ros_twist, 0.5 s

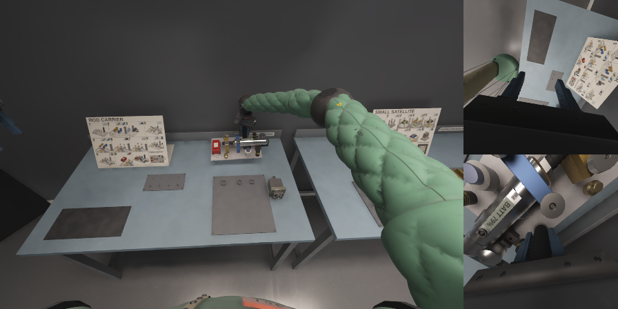R 1016 -76 125, 0 -2 -100, 45 90 -1, 30. L 527 638 510, 0 0 -100, 100 6 0, 62. Base. Head 0 46. Camera 151 8 846, 69 0 -73, 0 -100 0

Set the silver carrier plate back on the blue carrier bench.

right_twist: {linear: {x: 0.001, y: -0.001, z: -0.110}, angular: {x: 0.00, y: 0.00, z: 0.00}}
right_gripper: {position: 0.000}
left_twist: {linear: {x: 0.000, y: 0.000, z: 0.000}, angular: {x: 0.00, y: 0.00, z: 0.00}}
left_gripper: {position: 0.062}
cmd_vel: {linear: {x: 0.000, y: 0.000}, angular: {z: -0.002}}
head: {pan: 0.00, tilt: 0.00}
